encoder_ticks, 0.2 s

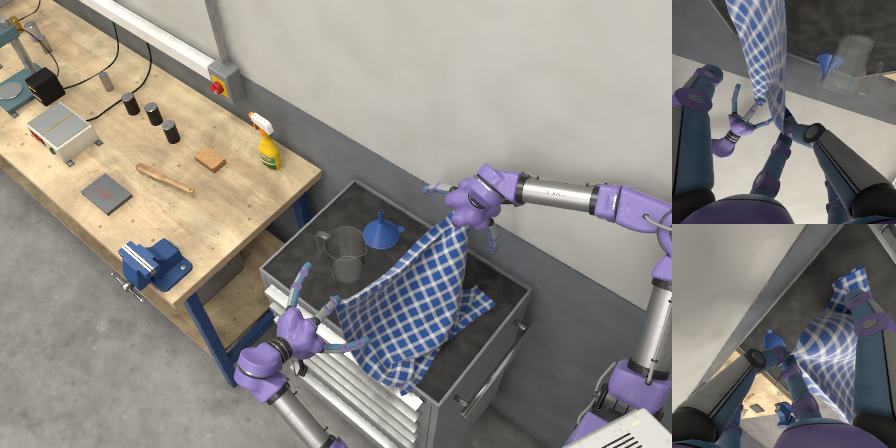R joints -7 135 102 -82 68 92, 580 -538 283, 32 -19 -93, 13 98 -16, 0, tips 0 -8 181, 115 0 177, -1 9 183, -115 0 177. L joints 57 -15 59 -151 114 51, 704 -154 265, -8 -96 -25, 47 18 -86, 0, tips 0 10 181, 115 0 177, -8 -2 180, -116 0 177. Camera 166 390 1640, 40 -43 -81, -80 -60 -7
1966,3585,3206,1120,2827,3100,0,0,-8,181,115,0,177,-1,9,183,-115,0,177,2693,1880,2718,328,3347,2632,0,0,10,181,115,0,177,-8,-2,180,-116,0,177

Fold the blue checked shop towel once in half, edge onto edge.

2018,3589,3215,1105,2877,3084,0,0,10,170,116,0,177,0,-18,168,-116,0,177,2703,1875,2761,319,3396,2560,0,0,-9,170,115,0,177,0,18,168,-116,0,177
